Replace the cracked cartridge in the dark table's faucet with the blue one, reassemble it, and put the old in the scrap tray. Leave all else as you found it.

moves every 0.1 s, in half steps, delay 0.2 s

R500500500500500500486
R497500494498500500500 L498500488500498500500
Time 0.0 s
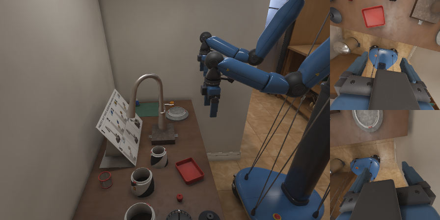C531 R560623573500600500493500600094e627587536 L546620445500600500493500600094e620582424

R494498487496502501500 L497502468500494500500
R492498475492504503500 L497504442500490500500
R490496463486504504500 L497506415500486500500
R487496455485504504500 L500506399500484500500
R485494454485504506500 L506506394500482500500
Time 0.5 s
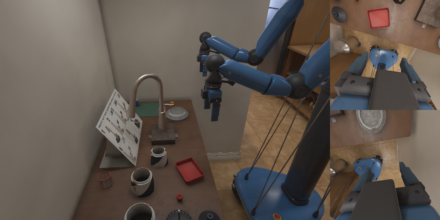C531 R558623568498600494495506600080e627587535 L545621433500600500486500599094e621583419

R485494456483504507500 L510506397500482500500
R485494456483504505500 L514508399500482500500
R485496456485506504500 L519510402498482500500
R485496456485506504500 L523510401498482500500
R485496456483504507500 L531510402498482500500
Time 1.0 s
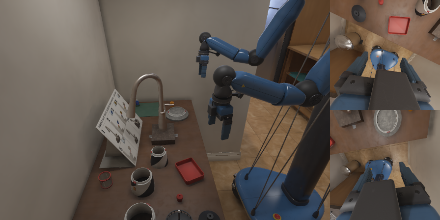C531 R554622555493598479499521598080e627588534 L548624404500600500469500595094e625585409

R485496456483504507500 L537508401500480500500
R485494454485506504500 L542508404500482500500
R487494454485506504490 L542508406498482500500
R491494455483504505500 L543508412498482498500
R495492458482504503500 L546510420500482498500
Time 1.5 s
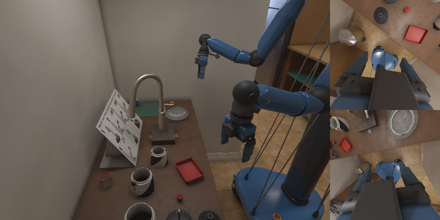C531 R550621543487593465503536593080e628588532 L558626377499600500453499588094e632587401

R499492458484506499500 L551508425500482500500
R503492455483506497500 L557506426498482500500
R503490453484504499500 L562508430498482500500
R501490453484504499500 L564510431500482500500
R503490455483506497500 L564508433500482498500
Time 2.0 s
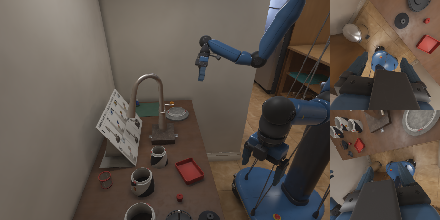C531 R549619530485586452507550586070e630589530 L573629356500600500438500578094e640589396

R505492455483506497500 L567508437498482498500
R505492457484504499500 L568506443498482500500
R506490459482504499500 L571506448500482500500
R506488459483506497500 L574506454500482498500
R505490457483506497500 L578506457500482498500
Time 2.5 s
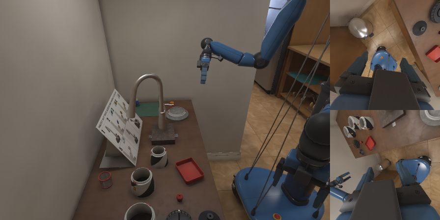C531 R550616518484578439513563577070e632590528 L592631339499600501425499566094e647591394

R504492461486504498500 L567506465498484500500
R502494473490502500500 L547504476498490500500
R502496486 L526502486500494498500
R499498494498500500500 L509500494
hold
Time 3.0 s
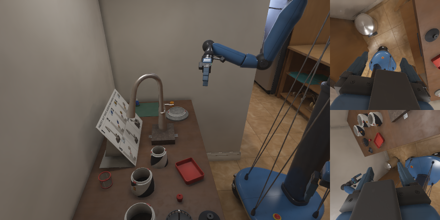C531 R551614509484571432516570569070e635591526 L607632331500600500418500557094e652592395

hold
hold
B502498501
R502500500 B506492505
B512484509
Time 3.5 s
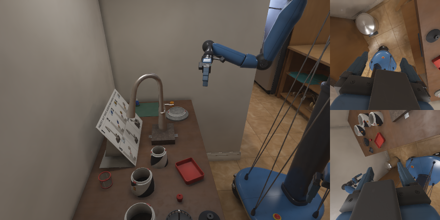C531 R551614509483571432516570569070e635591526 L607632331500600500418500557094e652592395

B518476513
B524469517
B528463520
B532459523
B534456525
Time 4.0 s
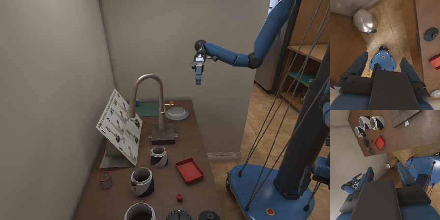C531 R537614515487571431512570570070e620591537 L603632341500600500415500552094e644592406

B536454526
B536454527
B536455527
B534456525
B532459523
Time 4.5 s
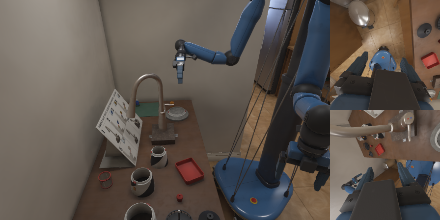C531 R511614524494571430505570571070e591591553 L594632357500600500410500543094e629592426

B528464520
B523470517
B518476513
B512484509
B506492505
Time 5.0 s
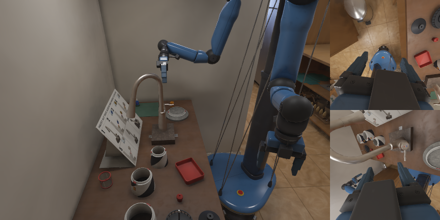C531 R490615529500571429500571571070e569591564 L585632368501600500407501536094e616592440

hold
hold
hold
hold
hold
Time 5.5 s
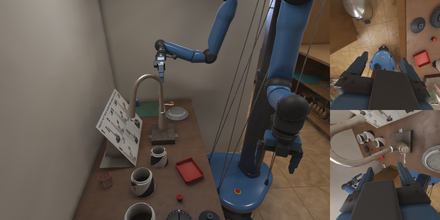C531 R489614528500571430499570571070e566591565 L586632369500600500407500536094e614592441

hold
R500504500 L500504500
R502514500e500516500 L502516500e500516500
R502528498e500532500 L502530500e500532500
R500540498e500540500 L500542500e500540500
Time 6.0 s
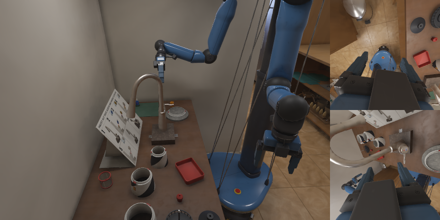C531 R489616529500571430500570571070e566592565 L585634369500600500407500536094e614593441

R498550500e502540500 L500550500e500540502
R500548502e502540500 L500546500e500540502
R500540502e500540500 L500538500e500540500
R500540500e500540500 L500538500e500540500
R502538500e500540500 L500540500e500540500
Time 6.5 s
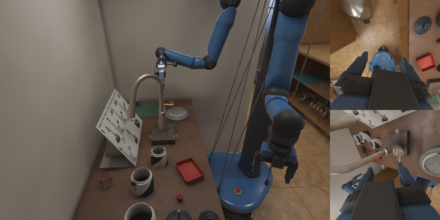C531 R489628529500571430500570571070e567604565 L585646369500600500407500536094e614604442

R502538500e500540500 L500540500e500540500
R500538500e500540500 L500538500e500540500
R500538500e500540500 L500538500e500540500
R500538500e500540500 L500536500e500540500
R500530500e498540500 L500530500e500540498
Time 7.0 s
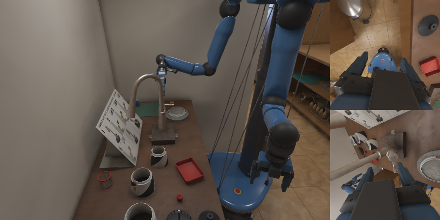C531 R489639529500571430500570571070e567615565 L585658369500600500407500536094e614615442

R500516500e496530500 L500516500e498530498
hold
hold
hold
hold
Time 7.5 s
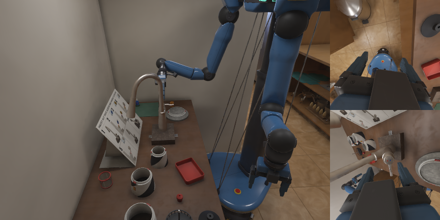C531 R489643529500571430499570571070e566621565 L585661369500600500407500536094e614621441

hold
R498508498500500500492
R496514496
R497522494500498500500
R495528492500498500492
R495530488500498500500
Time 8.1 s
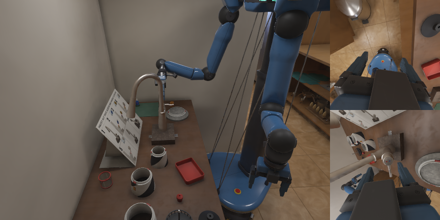C531 R488646528500571430499570571062e566621565 L585662369500600500407500536094e614621441

R496530482
R498528478
R500526476500500500500
R499520482
R501512490
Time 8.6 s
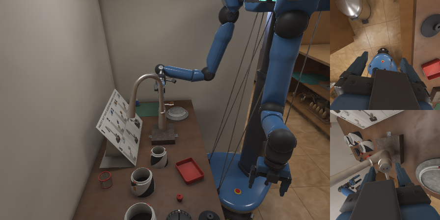C531 R487654523502571429499571571058e566621564 L585662369500600500407500536094e614621441

hold
hold
R500500500
hold
R500500500500500500492
R500498502
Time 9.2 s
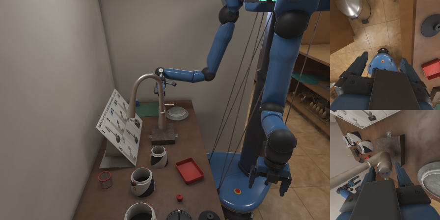C531 R487656521501571429499571571058e566621563 L585662369500600500407500536094e614621441

R500496502498500500460
R500496502498500500460
R500498502500500500460
hold
hold
hold
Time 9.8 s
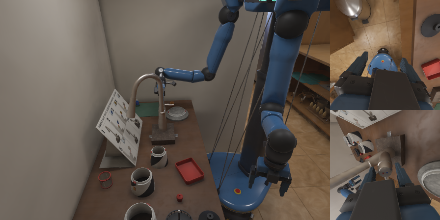C531 R487656522502570429499571570058e566621563 L585662369500600500407500536094e614621441

R502500500500500500460
R502500500500500500490
R502500500500500500490
R502500500500500500490
hold
hold
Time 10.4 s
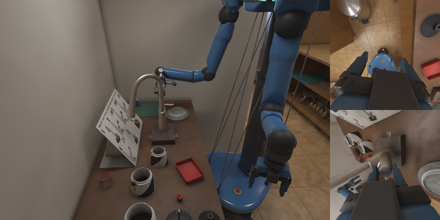C531 R487656521502570429499571570040e566621563 L585662369500600500407500536094e614621441

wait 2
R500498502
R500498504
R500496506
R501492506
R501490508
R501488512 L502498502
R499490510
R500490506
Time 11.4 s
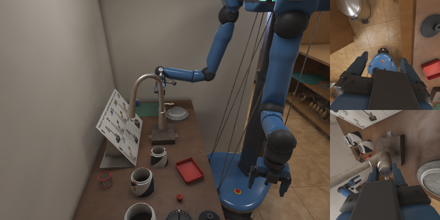C531 R487654523501570429499571570040e566621564 L585662369500600500407500536094e614621441

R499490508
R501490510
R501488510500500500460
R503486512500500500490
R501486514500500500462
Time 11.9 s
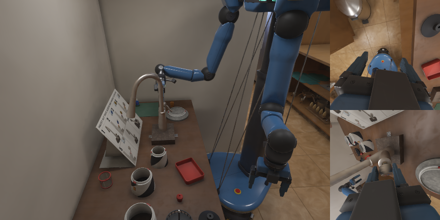C531 R487652525501571429499571571038e566621564 L585662369500600500407500536094e614621441

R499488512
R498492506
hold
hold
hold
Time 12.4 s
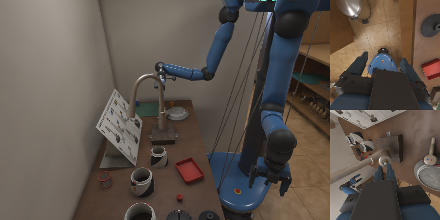C531 R487649528501571429499571571000e565620565 L585662369500600500407500536094e614621441

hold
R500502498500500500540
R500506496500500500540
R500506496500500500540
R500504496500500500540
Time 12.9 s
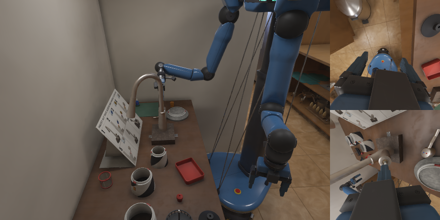C531 R487650527501571429499571571005e565620565 L585662369500600500407500536094e614621441

R500506494500500500537
R501508492
R501508492
R501508492
R501510490
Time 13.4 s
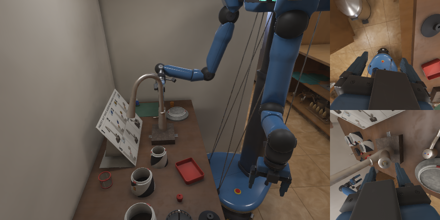C531 R487652526501571429499571571056e565620564 L585662369500600500407500536094e614621441

R501510490
hold
hold
R500500500
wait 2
R500504494
R501510488
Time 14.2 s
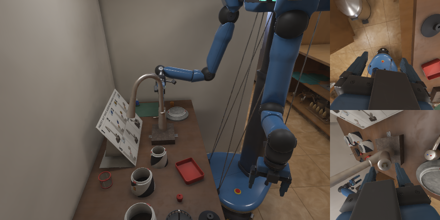C531 R487654524501571429499571571056e566621564 L585662369500600500407500536094e614621441

R501516482
R500520478
R500522476
R500522478
R501520482
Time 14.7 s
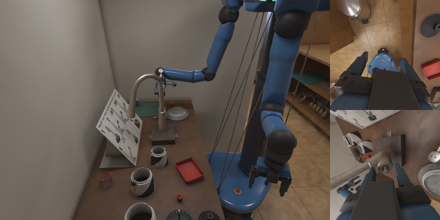C531 R487658519502571429499571571056e566621563 L585662369500600500407500536094e614621441

R501516486
R501512488
R501506492
R500502496
hold
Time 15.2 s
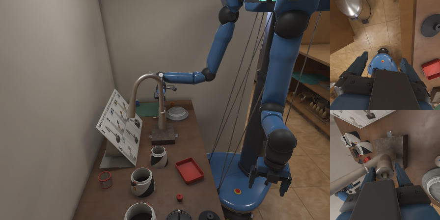C531 R487663515502571429499571571056e566621562 L585662369500600500407500536094e614621441

hold
hold
R500498500500500500494
hold
R502500500
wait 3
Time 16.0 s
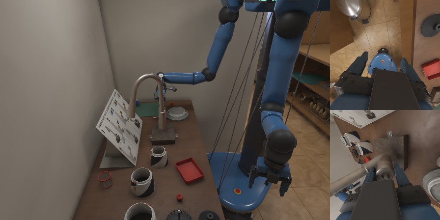C531 R488663514502571429499571571050e566621562 L585662369500600500407500536094e614621441

R500500502500500500460
R500500502500500500460
R500500500500500500490
R500500500500500500490
R500500500500500500490
hold
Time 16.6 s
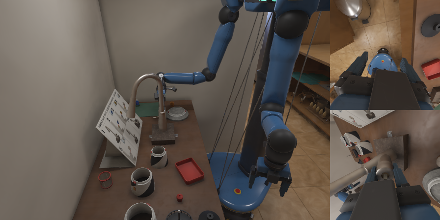C531 R488663515502571429499571571046e566621562 L585662369500600500407500536094e614621441

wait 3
R500498502
hold
R500496504
hold
R500494506
R499492508
hold
R500496502
hold
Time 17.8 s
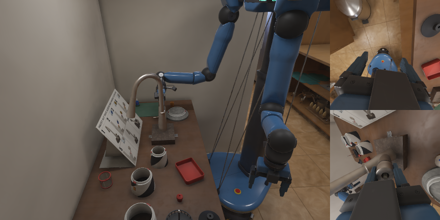C531 R487662516501571429499571571046e566621562 L585662369500600500407500536094e614621441

R500496500
R500496502
R500498504
R500498504
R502496502
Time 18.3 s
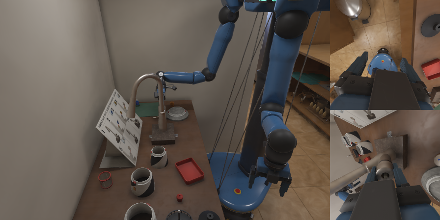C531 R487661516501571429499571571046e566621562 L585662369500600500407500536094e614621441

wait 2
R500500500
hold
R500498502
R500496504
R499492508
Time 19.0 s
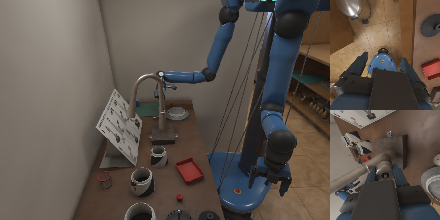C531 R487661516502571429499571571046e566621562 L585662369500600500407500536094e614621441

R501484514
R500480520
R498478520
R498478520
R500480522
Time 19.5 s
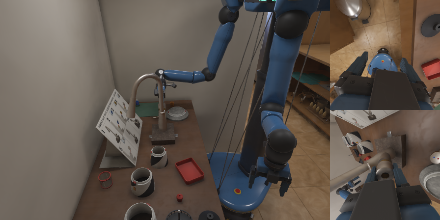C531 R487657520501571429499571571046e566621563 L585662369500600500407500536094e614621441

R498484528502500500500
R493498540510500501500
R486512553518500501500
R482526567522500500500
R479536579526500500500
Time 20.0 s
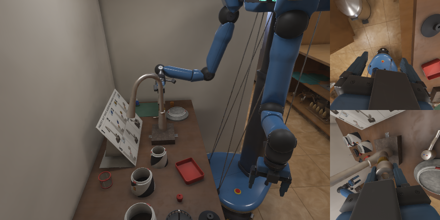C531 R486654529501574433498567574046e564620565 L585662369500600500407500536094e614621441

R477540580528500500500
R473538580530500500500
R475536578530500500500
R478536576530500500500
R478538576530500500500
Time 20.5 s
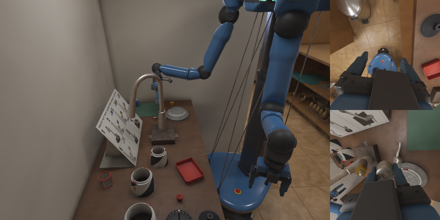C531 R479664550501588453498547588046e557618568 L585662369500600500407500536094e614621441

R476538576530500502500
R475538578530500502500
R475540580530500500500
R477540580530500500500
R477538578528500502500
